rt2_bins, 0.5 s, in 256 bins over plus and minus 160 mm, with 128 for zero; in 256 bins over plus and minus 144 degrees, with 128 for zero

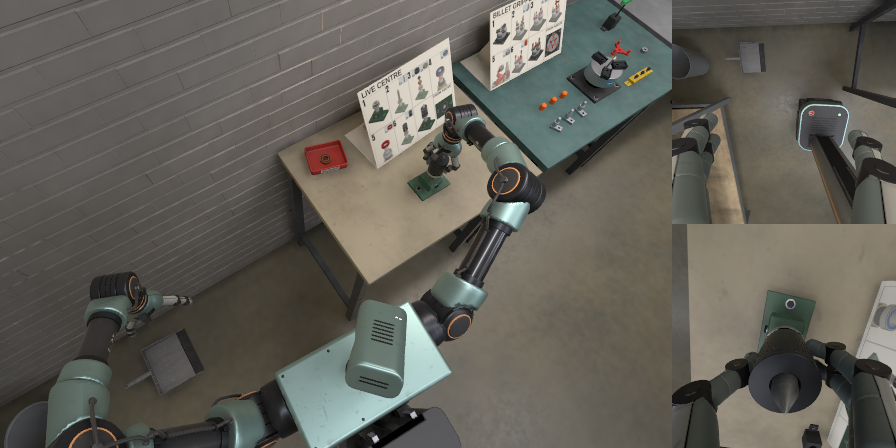R 497 -581 137, 0 0 -100, 94 35 0, 45, tips 0 -32 145, 12 29 146, -12 32 146. L 410 362 230, 0 0 -100, 0 -100 0, 126, tips 0 75 145, 12 -74 147, -12 -74 147. Base. Camera 37 102 1248, 35 -23 -91, -48 -88 4

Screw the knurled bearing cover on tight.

0 128 128 127 128 128 114 149 128 95 141 128 153 135 128 154 135 128 128 128 128 128 128 0 128 128 128 128 128 128 128 128 128 128 128 128
